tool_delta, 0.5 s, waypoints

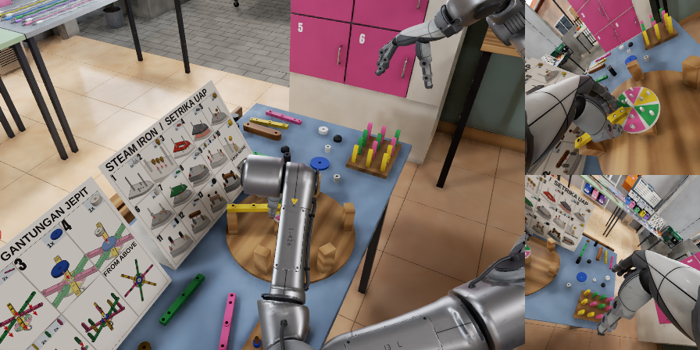R 330 476 903, 0 100 0, -74 0 67, 104, tips 9 -10 133, 25 112 135, 7 113 135, -11 113 131. L 11 708 703, 0 100 5, -6 5 -100, 32, tips 15 -27 134, 26 -75 135, 7 -75 136, -11 -44 71. Base. Camera 804, -1 66 76, 100 2 0

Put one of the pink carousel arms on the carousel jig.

R500500500500500500500 L499502464t500500500i500500500m500500500r500500500
